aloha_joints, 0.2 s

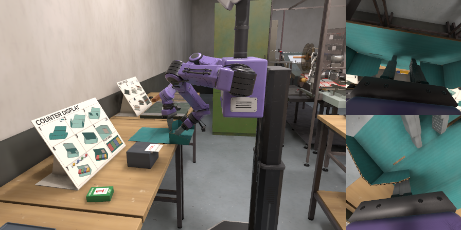R joints 108 47 45 111 -63 -67 100, 425 -212 901, -10 5 -99, 45 89 0, 0. L joints 99 -21 51 104 21 91 -69, 374 -117 901, 72 -7 -69, 9 100 0, 36. Torso joints 834. Base. Camera 178 1159 1374, 16 -95 -27, -99 -16 -3
[1.733, -0.370, 0.892, 1.810, 0.362, 1.589, -1.208, 0.38, 1.883, 0.821, 0.779, 1.936, -1.104, -1.164, 1.740, 0.00, 0.834, 0.000, 0.000, 0.000]

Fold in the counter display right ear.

[1.707, -0.371, 0.876, 1.788, 0.362, 1.569, -1.209, 0.38, 1.851, 0.820, 0.809, 1.946, -1.127, -1.192, 1.653, 0.00, 0.837, 0.000, 0.000, 0.000]
